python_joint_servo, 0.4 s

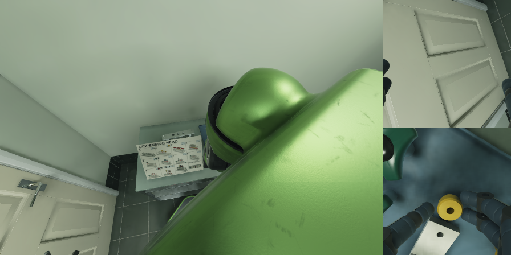R joints 58 11 65 -31 -102 -50, 239 -580 34, 0 0 -100, 99 -12 0, 30, tips 0 -24 145, 12 23 147, -12 23 147. L joints 36 -13 114 2 -96 -20, 427 421 183, 68 18 -71, -68 -18 -71, 126, tips 0 75 145, 12 -74 147, -12 -74 147. Torso joints 816. Base. Head -52 55. Camera 76 -58 991, 35 -45 -82, -79 -61 0
right.servo_j([1.012, 0.192, 1.134, -0.541, -1.777, -0.880])
right.gripper.move(0.030)
right.move_thumb(0.000, -0.024, 0.145)
right.move_index(0.012, 0.023, 0.147)
right.move_middle(-0.012, 0.023, 0.147)
left.servo_j([0.622, -0.223, 1.984, 0.032, -1.676, -0.355])
left.gripper.move(0.126)
left.move_thumb(0.000, 0.075, 0.145)
left.move_index(0.012, -0.074, 0.147)
left.move_middle(-0.012, -0.074, 0.147)
torso.move(0.816)
base.move(0.000, 0.000, 0.000)
head.move(-0.909, 0.959)

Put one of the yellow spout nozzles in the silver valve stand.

right.gripper.move(0.008)
right.move_thumb(0.000, -0.018, 0.145)
right.move_index(0.012, 0.016, 0.147)
right.move_middle(-0.012, 0.016, 0.147)
head.move(-0.907, 0.959)
